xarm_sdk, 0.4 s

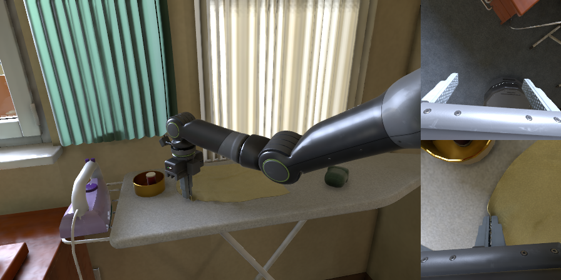R 675 -301 901, 1 0 -100, -7 -100 0, 2. L 642 235 895, 0 0 -100, 0 -100 0, 110. Camera 193 231 1342, 55 -75 -36, -82 -57 -5
right.set_servo_cartesian([675.4, -300.8, 901.4, -179.8, -0.3, -3.9])
right.set_gripper_position(15)
left.set_servo_cartesian([641.9, 234.7, 895.2, -179.9, 0.2, 0.0])
left.set_gripper_position(850)

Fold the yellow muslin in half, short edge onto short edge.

right.set_servo_cartesian([639.6, -333.2, 949.5, -180.4, -7.0, -4.4])
right.set_gripper_position(0)
left.set_servo_cartesian([640.7, 235.0, 896.0, -179.9, 0.1, 0.0])
